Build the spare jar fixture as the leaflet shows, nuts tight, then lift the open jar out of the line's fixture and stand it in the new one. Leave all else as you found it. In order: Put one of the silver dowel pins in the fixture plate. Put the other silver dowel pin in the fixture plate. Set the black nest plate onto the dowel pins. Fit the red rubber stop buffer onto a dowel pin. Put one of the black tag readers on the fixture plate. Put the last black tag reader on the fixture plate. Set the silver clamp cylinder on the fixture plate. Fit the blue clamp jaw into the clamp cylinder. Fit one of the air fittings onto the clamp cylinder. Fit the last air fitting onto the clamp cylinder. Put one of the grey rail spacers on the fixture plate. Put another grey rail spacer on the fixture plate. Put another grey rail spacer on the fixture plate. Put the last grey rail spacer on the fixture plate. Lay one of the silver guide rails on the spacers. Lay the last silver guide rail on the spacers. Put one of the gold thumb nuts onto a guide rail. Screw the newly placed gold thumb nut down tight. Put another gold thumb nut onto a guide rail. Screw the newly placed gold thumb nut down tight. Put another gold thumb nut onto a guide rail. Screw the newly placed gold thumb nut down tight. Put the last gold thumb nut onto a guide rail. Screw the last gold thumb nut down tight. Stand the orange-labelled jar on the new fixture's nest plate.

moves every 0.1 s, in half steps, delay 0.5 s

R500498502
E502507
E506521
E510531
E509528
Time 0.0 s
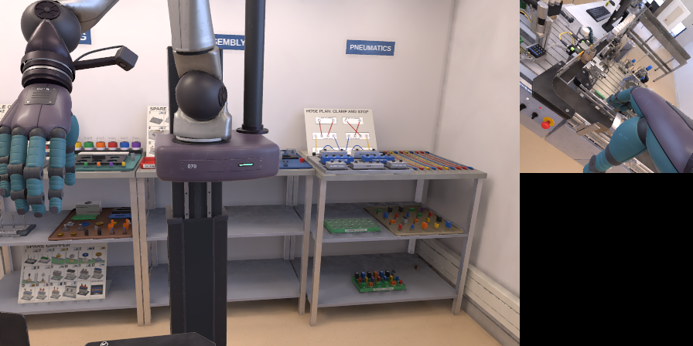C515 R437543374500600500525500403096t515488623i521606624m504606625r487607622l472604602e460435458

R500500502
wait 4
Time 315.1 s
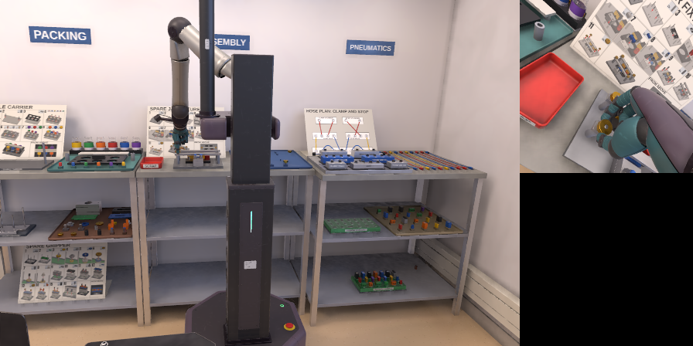C515 R403602719500600499484501599007t513533624i519566625m507545563r490542556l478541551e419469659

Rt504521492i502471489
Ri502475490
R484480500504500503500t503532484i502466483
R479472503505510505500t505535481i500464480e480510434
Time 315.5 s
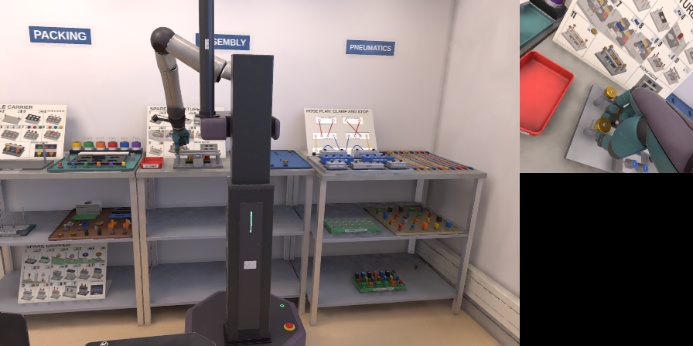C515 R405603719502600498493502600005t518536622i518567625m506545563r490543556l478541551e413476647

R493480503504520503500t504535481i506463481e452550375
R495478503506524503500e431610303
R485468504507520505500e438636286
R481466503507514505500
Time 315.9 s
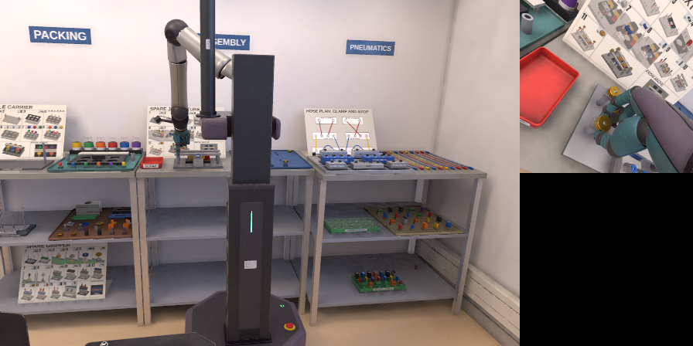C515 R404603719501600499485501599005t516535623i516565625m506545563r490543556l478541551e418470659

R483466503507510507500
R489470504505508505500
R493472503504508503500
R496474501504508501500
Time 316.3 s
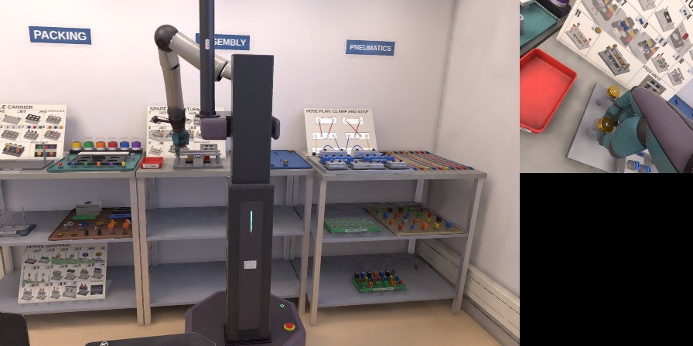C515 R403603719501600499497501600004t512535623i516564625m507545563r490543556l478541551e409482637

R496474501504510501500
R496474501506516501500
R498474502506520501500
R498474502506524501500
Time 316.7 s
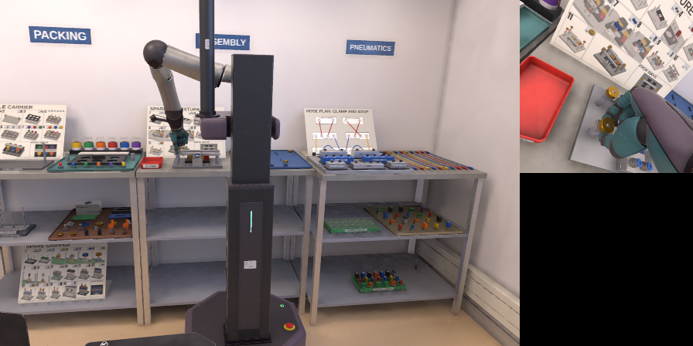C515 R402602720499600500502500600005t510535623i516567626m507545563r490543556l478541551e407494624

R498474502504524501500
R498474502504526501500
R498474500506522501500
R500474500506518501500
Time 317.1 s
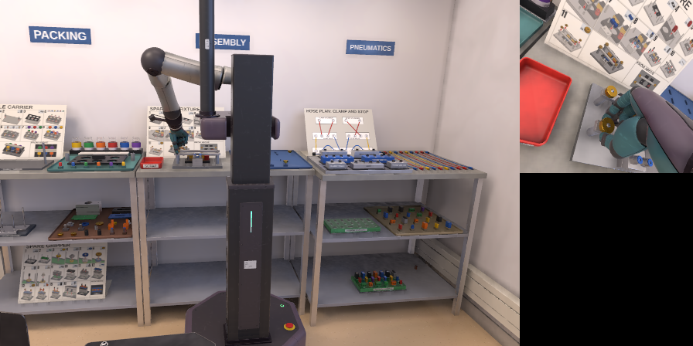C515 R401602720499600500510500600005t509536622i516567626m507545563r490543556l478541551e406501618

R500474500504514501500
R500474500504510499500t513533483i506461479
R500476500504510499500
R500476500504510499500
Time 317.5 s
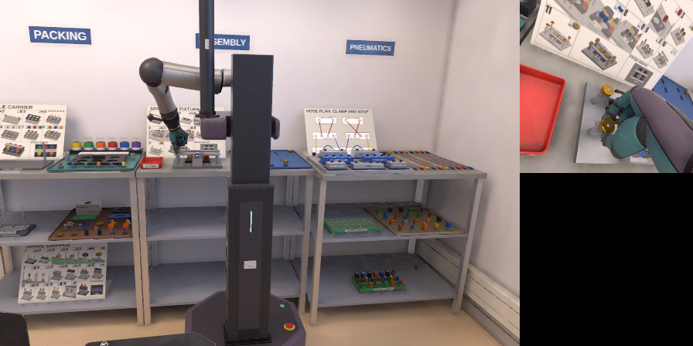C515 R401602720499600500523500597004t506537622i517567626m507545563r490543556l478541551e406510613

hold
hold
hold
hold
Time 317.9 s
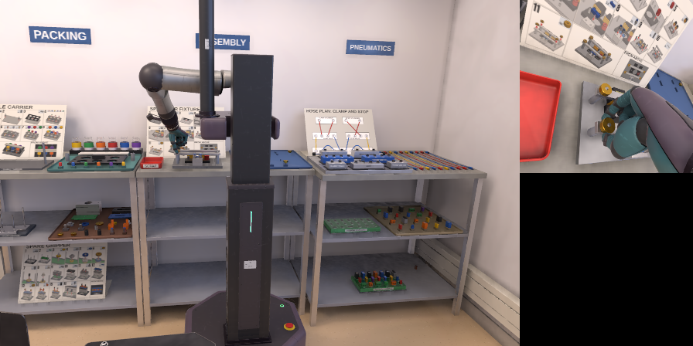C515 R401602720499600500529500596004t505537621i517567626m507545563r490543556l478541551e406513612

R502476500504510501500
R502476500504516501500
R502476500504522499500
R502474500504526499500
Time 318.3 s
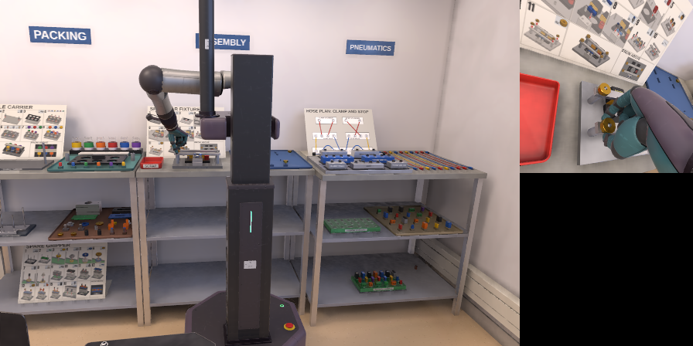C515 R401602720499600500532500595003t504537621i517567626m507545563r490543556l478541551e406515611

R502474502504526499500
R504474501504526499500
hold
R504474501504512499500
hold
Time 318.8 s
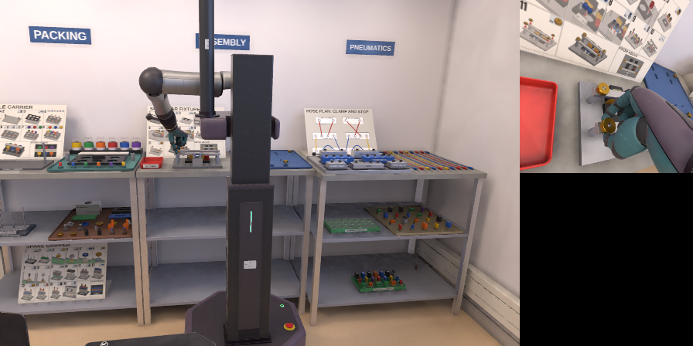C515 R401602720499600501539500592003t503538621i517566626m507545563r490543556l478541551e406518611

hold
hold
hold
R504478501502502498500t509517495i501479493e500502500
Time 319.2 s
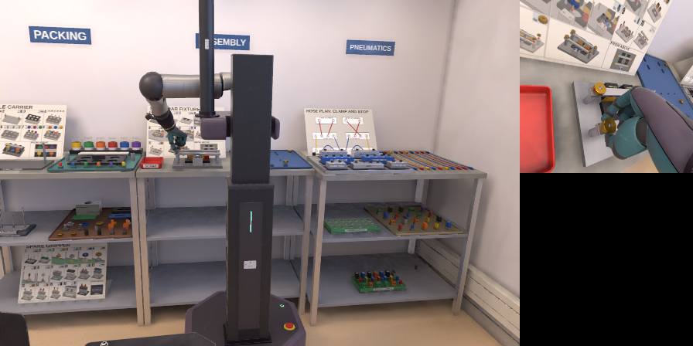C515 R401602720499600501550499587002t501538620i517566626m507545563r490543556l478541551e406521611

R504480501t501500500i500500501e500502500
R504478501t500498500i500502500e500502500
R506486499t501497499i500504499e500502502
R506496499t504485501i500509499m500499503r500499502l500499501e500504502
R504496501t509485503i499510499m500499506r500497503l501497503e500502502
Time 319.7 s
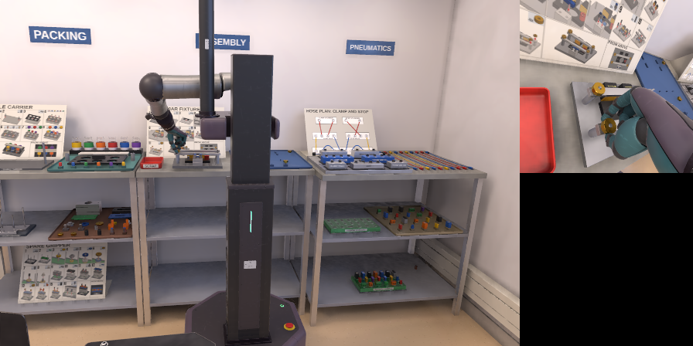C515 R400602720499600502551499586002t500538620i517566626m507545563r490543556l478541551e406521611

Rt511489503i498505499r500498506l500498505e500502500
Rt509495502i498498500m500500506r500499504
Rt506498501i499496500m500500505l500500502
Rm500499505r500500502l501500502
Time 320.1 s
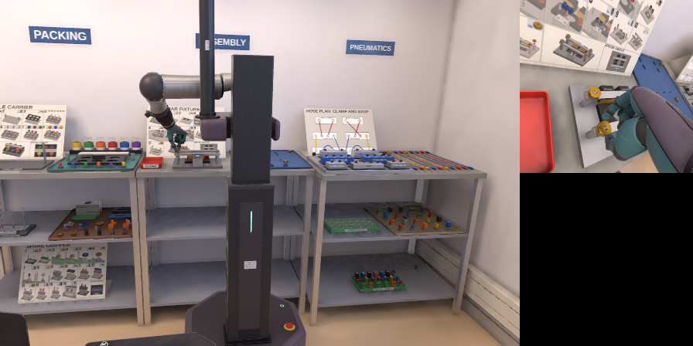C515 R401599720499600502551498586011t501532621i517571626m507545563r490542556l478541551e406521611

hold
Rr500500502
R504498499500494500500t501500500r500500503l500500502
R510504500496468499500t501507499i500494499m500500499r500500502
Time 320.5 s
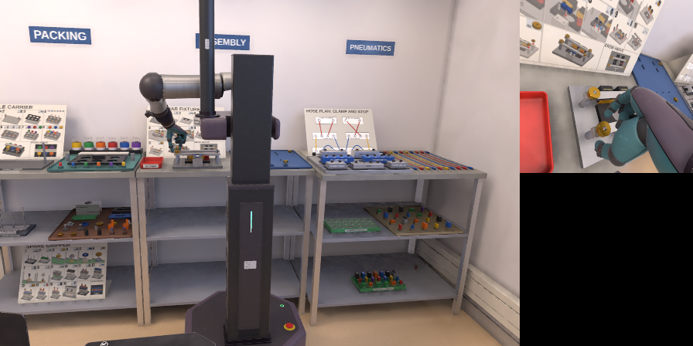C515 R401599720500600503552498586024t513520624i515575625m507544571r490540562l478539556e406521611

R514510498494442499500t501502500i500498500m500501500r500500502l500500502e498428512
R516508498494432499500t501509499i501491499m500500499r499500500l500501500e497404530
R512504500498434500500t500498501i500502501m500500501r500500501l500500501
R506500499500440500500t501508499i501492499m500500499r500500499l500500499
R502500498502446500500t500496501i499504501m500500501r500500501l501500500e511356601
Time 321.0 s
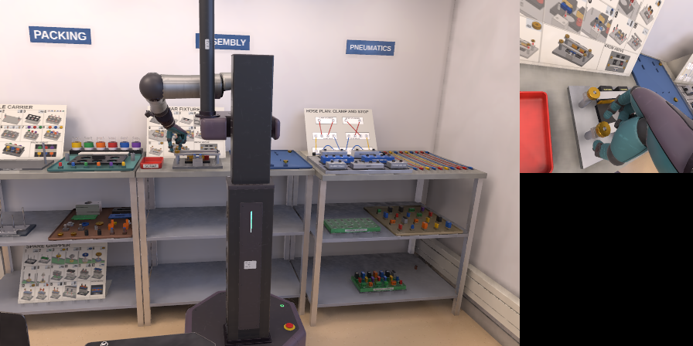C515 R401599720500600502550498587023t515520624i515574625m507543574r491540565l479539558e406520611

R502498498502456500500i499503500e515376597
R506496499502466498500i499504500l500500501e513420571
R510498500501472496500e500490514
R508498499500474498500e490542470
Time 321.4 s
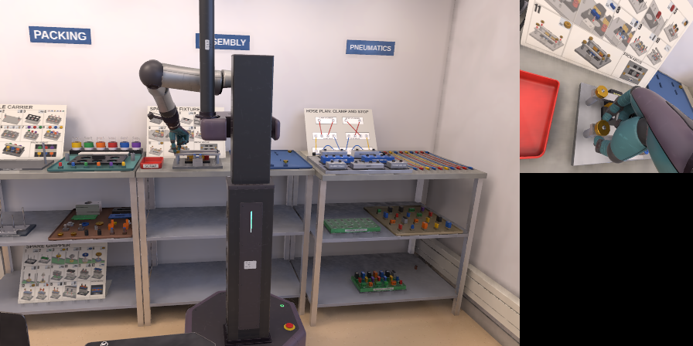C515 R402601720500600499517501598015t515526624i516569625m507543574r490540566l478539560e406502618

R502496498502472500500r500500499
R500496500502472502500
R500494500502472502500
R500496500500464500500
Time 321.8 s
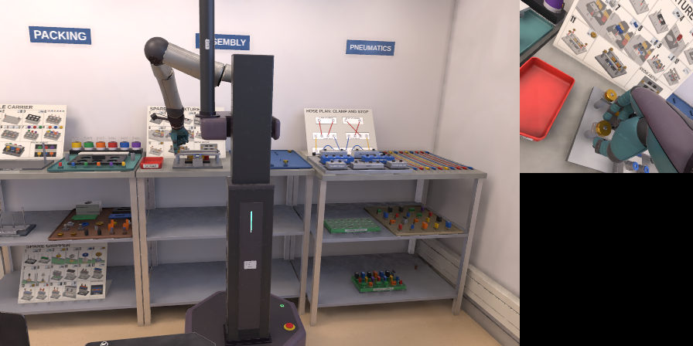C515 R402601720500600499494501600019t515523624i515571625m507543574r490540567l479539560e408488629

R502498500500444500500
R500500500500434500500t500506500i500496500
R500500502502448502500
R500500502502470502500i500496500
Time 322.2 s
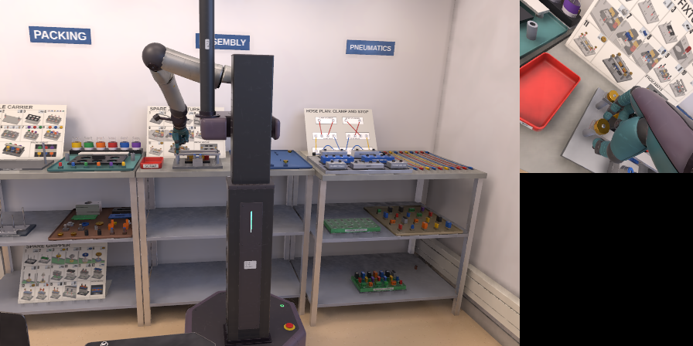C515 R403601720501600500479501598020t515523625i515572625m507543574r490540566l478539560e406499622

Rt500505500i500496500
Rt500504500i500496500
Rt499500500i500495500
Rt500508497i501492498m500500499l501500499
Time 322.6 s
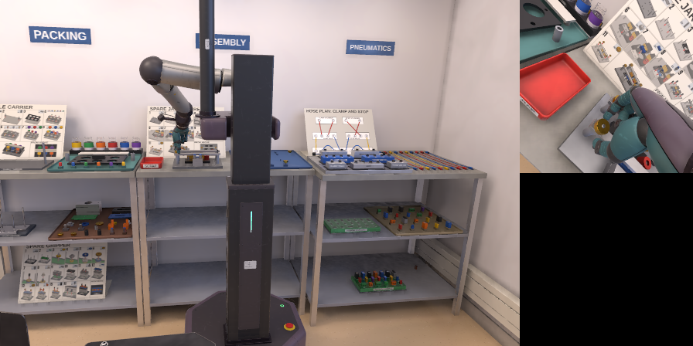C515 R403601720501600500453501588016t515525625i515570625m507543574r490540566l478539560e404512620

R502500498t502519493i503483494m500500497r500500497l501500497
Rt503529489i504474489
R502500498m500500497r500500497l501500497
Rm500500497r500500497l501500497
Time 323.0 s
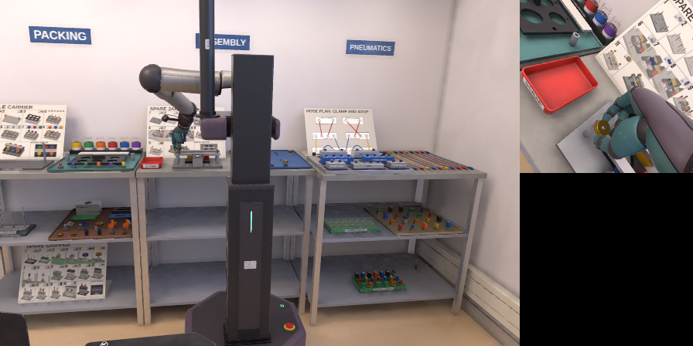C515 R403601720500600500445500584011t515529625i515566626m507543574r490540566l478539560e404514620

Rm500500497
Rm500500497r500500497l500500498
Rm500500497r500500497l500500498
hold
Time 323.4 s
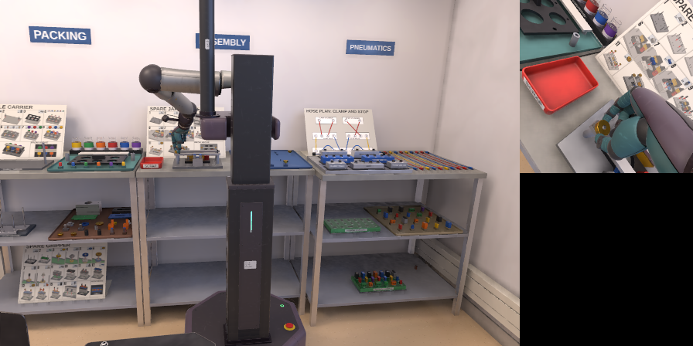C515 R403601720500600500445500584008t515531624i515565625m507543571r490540563l479539557e404514620

R502498498500504500500m500500497r500501498l500501498
R502498498500514500500
R502500498500526500500
R502500498500534500500i505474490m500501498r499501499l500501499
R504500499500538500500
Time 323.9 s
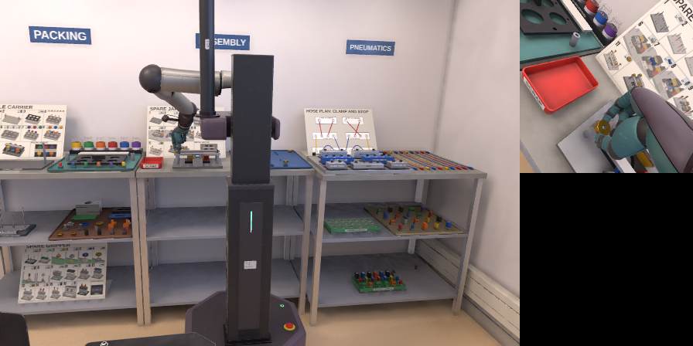C515 R403601720500600500445500584008t515531624i515565625m507544567r490540559l479539553e404514620

R504500499500538500500
R500500498500538500500t506526490r500502499l500501499
R500500498500538500500
R500500498500538500500t508526490i498474489
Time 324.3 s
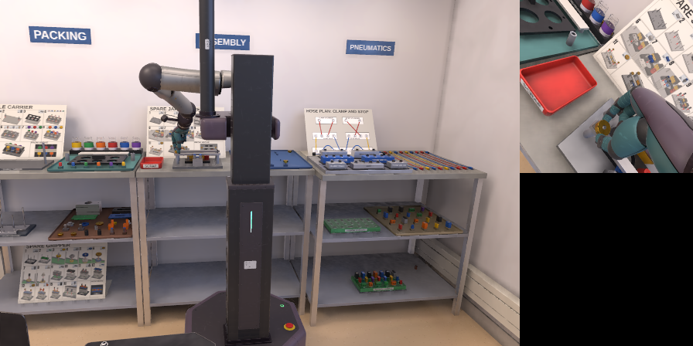C515 R402601720500600500452500588008t513531624i515565625m507544564r490541557l479540552e404511619

R504504499498538500500
R504506499498536500500t510526490i494474488e539354640
R498502500500532500500t505524490i487481492e565338694
R499496504502528500500e572366689
